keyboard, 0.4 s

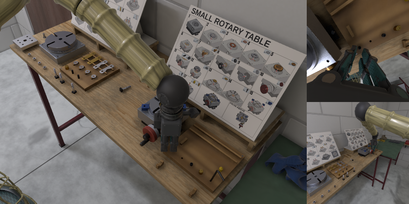R 51 732 531, -1 100 0, 0 0 -100, 18. Base. Camera 1650, 0 71 70, 100 0 0

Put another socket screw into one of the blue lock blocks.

> d1 f6 s1
